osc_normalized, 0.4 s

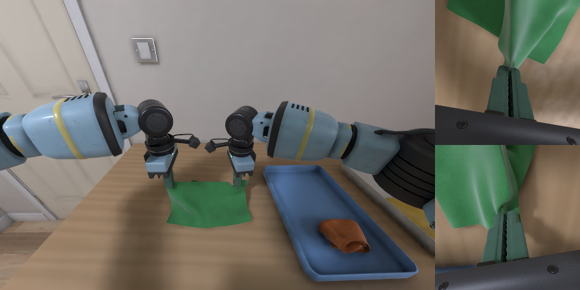R 588 -64 828, 1 0 -100, 99 16 1, 2. L 558 143 851, -1 0 -100, -100 -1 1, 2. Base. Head 0 32. Camera 248 0 1181, 85 0 -53, 0 -100 0

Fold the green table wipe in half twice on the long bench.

[-0.096, -0.095, 0.144, 0.002, 0.003, -0.208, 0.98, 0.024, -0.056, 0.032, 0.000, 0.000, 0.000, 0.99, 0.000, 0.000, 0.000, 0.000, 0.000]
